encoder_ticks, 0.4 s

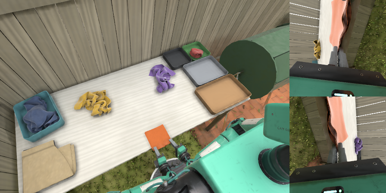R joints 17 19 -102 97 -57 -88 16, 328 7 15, 94 9 -33, 34 0 94, 4. L joints 15 37 -100 106 -63 -82 23, 327 128 14, 94 -8 -33, -33 0 -94, 3. Torso joints 805. Base. Camera 144 320 1067, 47 -25 -85, -44 -90 2
2244,2264,884,3155,1399,1045,2234,4,2220,2473,909,3253,1334,1114,2310,3,805,0,0,2048

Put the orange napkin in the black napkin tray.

2272,2297,940,3308,1576,1045,2118,3,2264,2521,943,3412,1538,1131,2185,3,806,0,0,2048
